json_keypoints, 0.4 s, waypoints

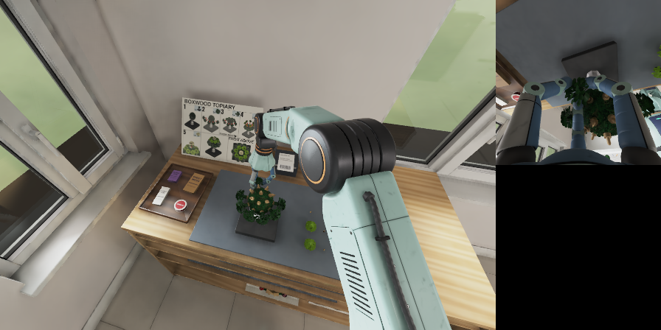R 517 313 948, -13 4 -99, -75 -66 7, 26, tips 0 -19 146, 17 9 145, -22 12 146. Base. Head 15 48. Camera 44 230 1573, 65 17 -74, 26 -97 0
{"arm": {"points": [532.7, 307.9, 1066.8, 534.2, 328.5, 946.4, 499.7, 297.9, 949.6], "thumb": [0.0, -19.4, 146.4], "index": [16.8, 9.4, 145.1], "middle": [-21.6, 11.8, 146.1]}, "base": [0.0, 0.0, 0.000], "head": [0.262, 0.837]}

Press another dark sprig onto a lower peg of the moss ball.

{"arm": {"points": [529.4, 306.7, 1066.9, 525.7, 322.5, 947.0, 502.3, 301.9, 949.0], "thumb": [-1.0, -8.6, 141.7], "index": [13.8, 8.4, 144.1], "middle": [-10.2, 0.6, 139.7]}, "base": [-0.2, -0.2, 0.000]}
